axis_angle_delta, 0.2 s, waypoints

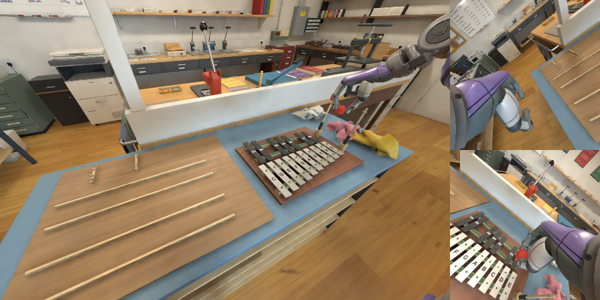R 423 -588 216, 2 0 -100, 99 11 2, 15, tips 16 32 124, 24 63 125, 7 60 125, -10 43 55. L 400 437 263, 0 0 -100, -100 1 0, 16, tips 17 -25 107, 18 -69 108, 6 -44 74, -10 -41 66. Base. Head -26 40. Camera 173 -37 427, 69 -34 -64, -44 -90 0

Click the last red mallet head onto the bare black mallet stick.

right position: -1.6 -6.2 1.1; rotation: -0.30 0.13 -0.94 0.9; gripper: 0.0; thumb: 0.2 2.6 -1.0; index: -0.2 -1.2 -0.4; middle: -0.1 -1.3 -0.6; ring: 0.0 0.0 0.0
left position: 0.0 0.0 0.1; rotation: 0.25 -0.44 -0.86 0.4; thumb: 0.0 -0.1 0.1; middle: 0.0 0.0 0.0; ring: 0.0 0.0 0.0
base: 0.0 0.0 0.0
